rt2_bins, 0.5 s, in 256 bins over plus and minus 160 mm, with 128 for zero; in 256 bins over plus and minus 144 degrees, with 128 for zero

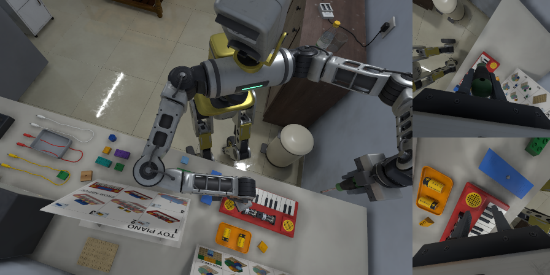R 413 -114 98, -1 0 -100, -99 -16 1, 46. L 488 177 352, 0 0 -100, 98 -18 0, 33. Base. Camera 477 -294 937, -37 16 -92, 27 96 6

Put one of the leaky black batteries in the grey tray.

0 177 173 126 128 128 95 159 128 128 128 128 128 128 203 128 128 128
